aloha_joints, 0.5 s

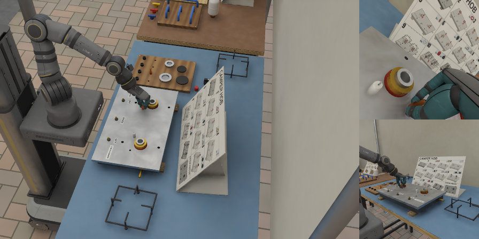R joints 44 -23 50 135 3 26 26, 412 34 61, 1 1 -100, 94 -33 1, 1, tips 13 29 105, 14 47 106, 6 38 53. Torso joints 461. Base. Camera 713 -1008 1229, -9 65 -76, 98 17 3
[0.766, -0.409, 0.865, 2.359, 0.051, 0.457, 0.456, 0.01, 0.013, 0.029, 0.105, 0.014, 0.047, 0.106, 0.006, 0.038, 0.053, 0.461, 0.000, 0.000, 0.000]

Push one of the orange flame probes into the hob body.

[0.740, -0.415, 0.836, 2.400, 0.072, 0.400, 0.446, 0.00, 0.016, 0.045, 0.099, 0.016, 0.033, 0.100, 0.006, 0.038, 0.053, 0.461, 0.000, 0.000, 0.000]
